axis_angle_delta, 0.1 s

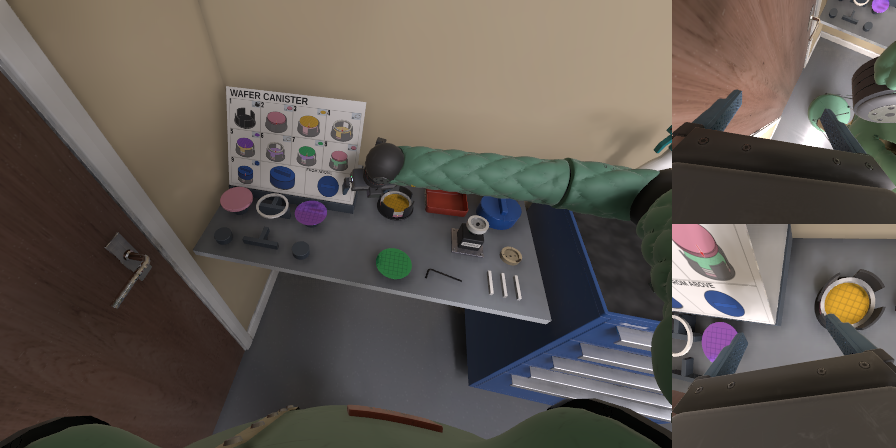R 741 -107 978, 48 10 -87, 9 -99 -6, 110. L -9 453 1543, 47 19 -86, 0 -98 -22, 110. Base. Head -2 52. Camera 135 -5 1593, 62 -2 -79, -3 -100 0

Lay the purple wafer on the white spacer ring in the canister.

right position: -1.1 5.5 -0.2; rotation: 0.14 0.17 0.98 3.1
left position: 0.0 0.1 0.0
base: 0.0 0.0 0.0
